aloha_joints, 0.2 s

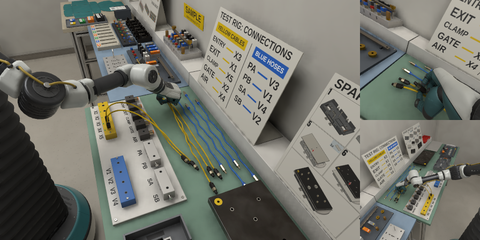R joints 1 49 75 39 -43 41, 437 -600 879, 16 18 -97, 75 -66 0, 0, tips 18 38 107, 19 51 108, 7 45 63, -10 43 56, -22 41 51. Torso joints 446. Base. Camera -312 -964 1480, 71 29 -64, 38 -92 0
[0.011, 0.859, 1.309, 0.672, -0.747, 0.707, 0.00, 0.018, 0.038, 0.107, 0.019, 0.051, 0.108, 0.007, 0.045, 0.063, -0.010, 0.043, 0.056, -0.022, 0.041, 0.051, 0.446, 0.000, 0.000, 0.000]

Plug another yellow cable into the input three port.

[0.014, 0.860, 1.308, 0.673, -0.750, 0.705, 0.00, 0.019, 0.046, 0.102, 0.020, 0.046, 0.102, 0.007, 0.044, 0.067, -0.010, 0.043, 0.059, -0.021, 0.041, 0.051, 0.446, 0.000, 0.000, 0.000]
